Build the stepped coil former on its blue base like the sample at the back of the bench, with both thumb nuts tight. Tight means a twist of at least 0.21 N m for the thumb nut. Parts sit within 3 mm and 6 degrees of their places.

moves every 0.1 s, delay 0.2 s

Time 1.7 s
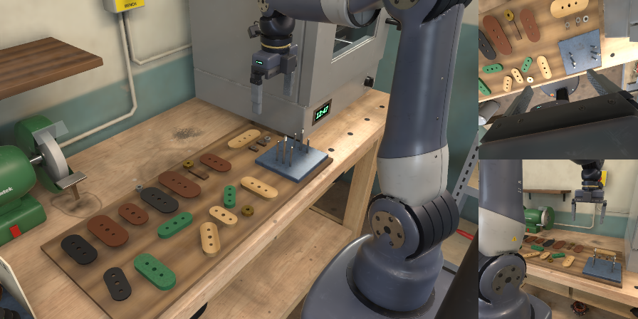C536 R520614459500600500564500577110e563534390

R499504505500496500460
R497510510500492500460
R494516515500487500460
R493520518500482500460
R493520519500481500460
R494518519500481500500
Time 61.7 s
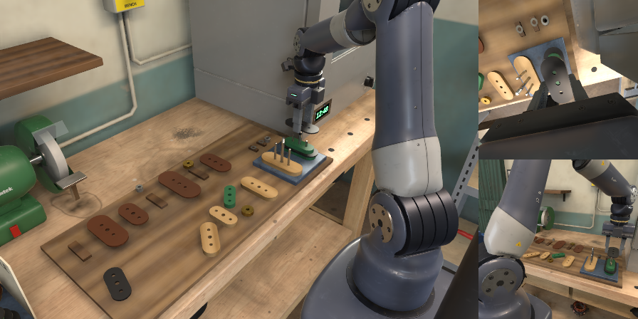C536 R543644482500600500564500577043e563541412

hold
R500500500
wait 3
R500500499
R500501498
hold
hold
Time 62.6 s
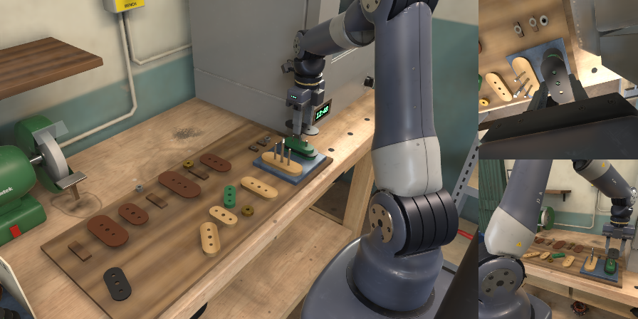C536 R542645482500600500564500577043e562541413

R500499500
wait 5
R500501499500499500500
R499502498
R499503499
R500503500
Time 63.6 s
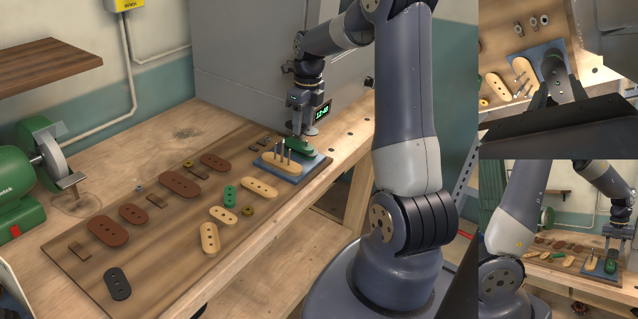C536 R542646482500600500564500577043e562541413

R501504500
R501504500
hold
R500500499
hold
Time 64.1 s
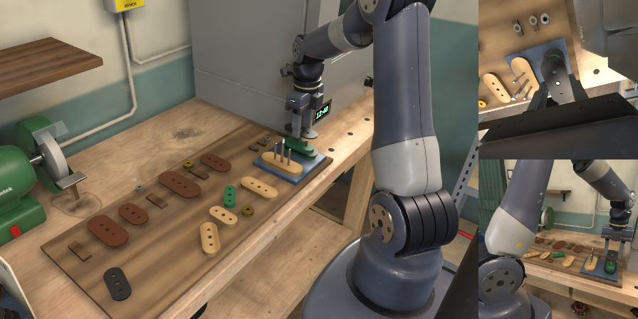C536 R542648482500600500563500577043e562542414

hold
R500505500
R500511499
R500517499
R500518500
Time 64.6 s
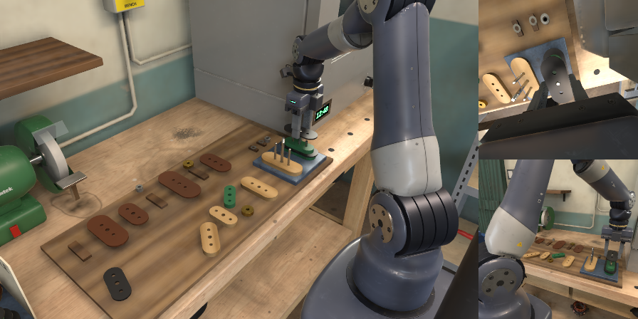C536 R542649482500600500563500577043e562542414

R501516500
R501511499500500500514
R501505499500500500509
R500502499
R500500499
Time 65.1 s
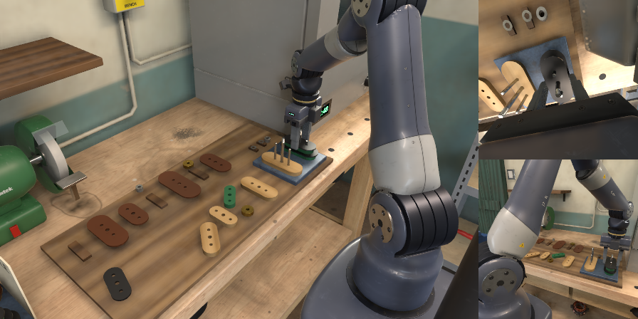C536 R542657481500600500563500577049e560545419

hold
hold
R500493499
R499484498
R498471496500501500500
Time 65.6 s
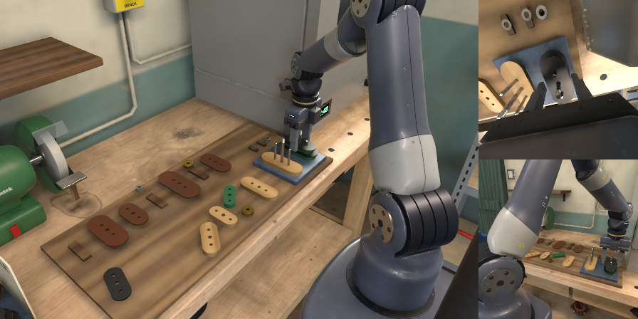C536 R542658481500600500563500577052e560545419

R495461493500503500500
R489461488500506500500
R483469482500508500500
R475483475500512500500
R468494470500516500489
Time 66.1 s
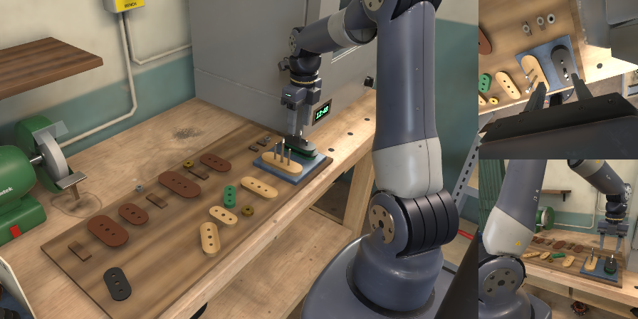C536 R538641477500600500568500573052e562540409

R466499469500518500500
R467500468499519501500
R468506469499519501500
R468512470500519500500
R467519468500519500500
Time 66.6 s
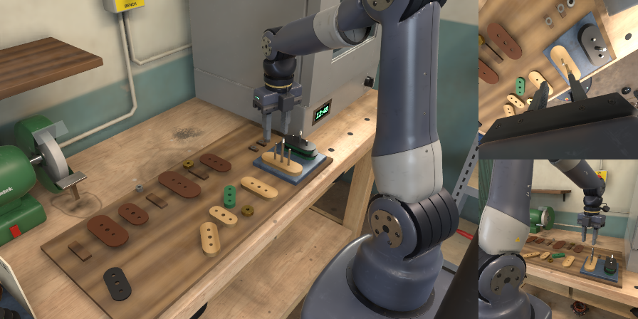C536 R521638461500600500588500548041e559536399

R467524468500519501500
R467527467500518501500
R469527468499517501500
R473525473499514501500
R477524479500510501500
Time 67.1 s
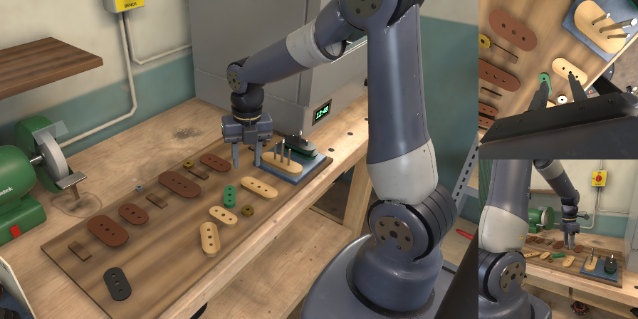C536 R503650443501600500599499515041e551538397

R486519488500505500500
R495512495500502500500
R499506498
R501502499
hold
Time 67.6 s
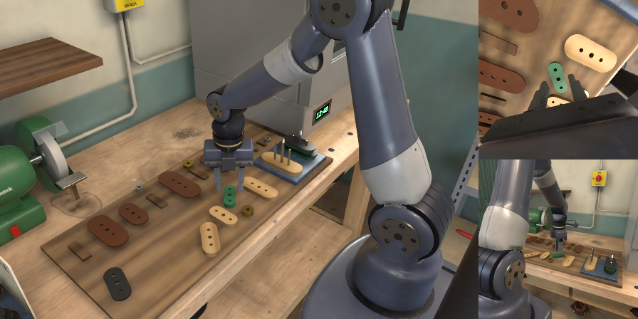C536 R494660436501600500600499502041e541541399

hold
hold
hold
R501499501
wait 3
R501506499
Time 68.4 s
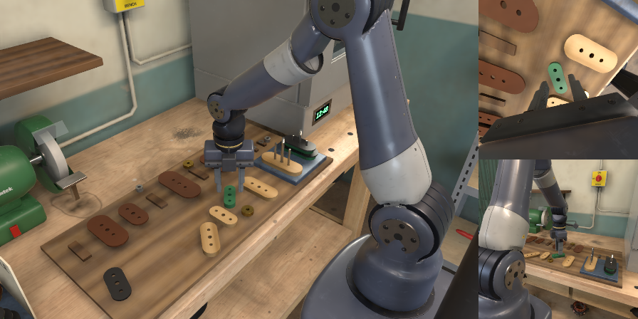C536 R495661436500600500600500502041e541541399

R501513499
R501513499
R501509499
R501505499
hold
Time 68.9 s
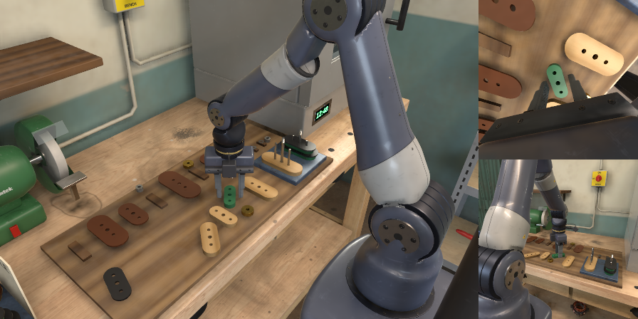C536 R495665435500600500600500502041e539543400

hold
R500499500500501501460
hold
R501499500500500500500
hold
hold
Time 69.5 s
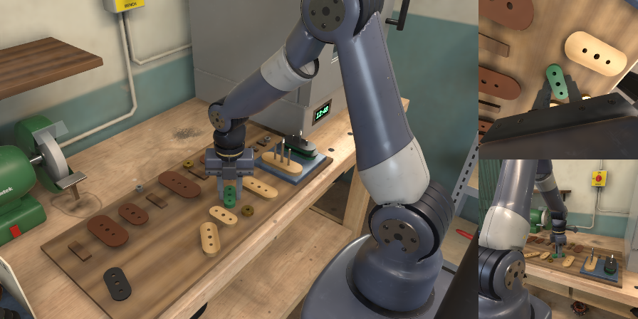C536 R495666435500600500600500502028e538543401

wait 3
R501494501
R503486502500499500500
R510479508500496500500
R518475516500493500500
R526472525499489500500
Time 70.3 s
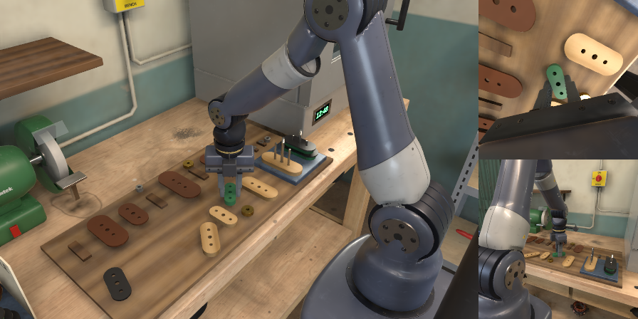C536 R495663436500600500600500503027e540542400

R531471532500485500500
R533471534500483500500
R534472533500482499500
R533473532501482499500
R533474532501481499500
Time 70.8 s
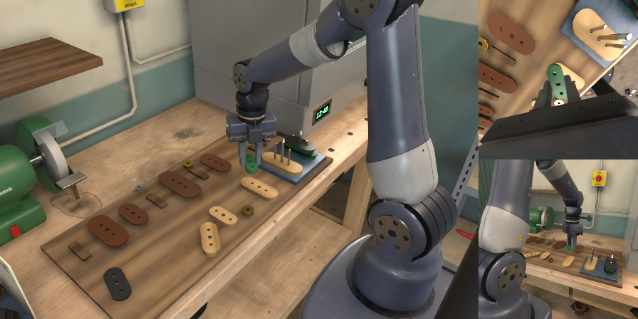C536 R509648450499600499597501525027e552538399

R533482531500481499500
R533492530500482500500
R534499532500481500500
R534503532501482499500
R531508529501485499500
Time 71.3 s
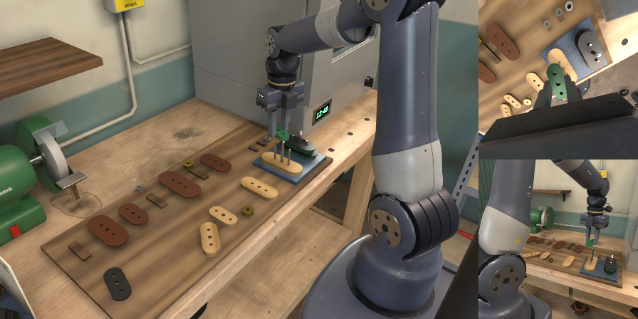C536 R526638467500600499582501557027e560537401

R526511524500488500500
R518510517500492500500
R510506510501496500500
R504503504
R501502500
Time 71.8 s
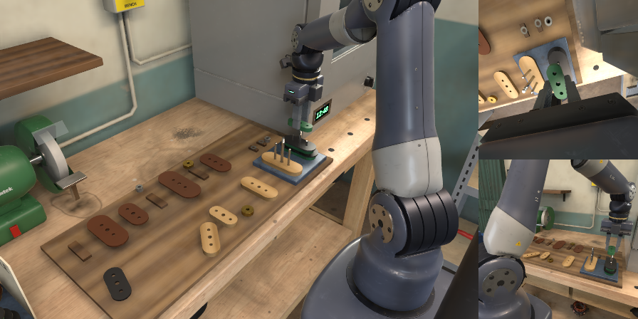C536 R541642481500600499565501576027e562540411

R500502499
hold
hold
hold
hold
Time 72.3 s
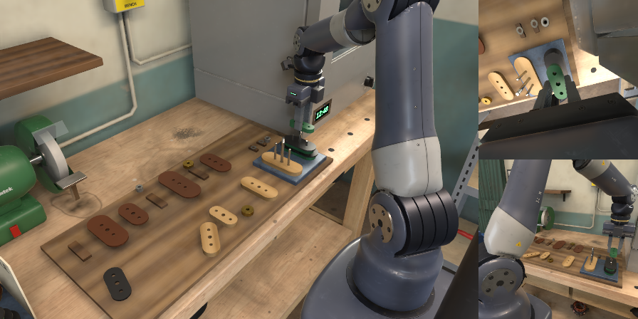C536 R542643482500600500564500577027e563541412

hold
R500500499
hold
R500500499500499500500
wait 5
R500500499500501500500
R500502499
R500503499
R500503500
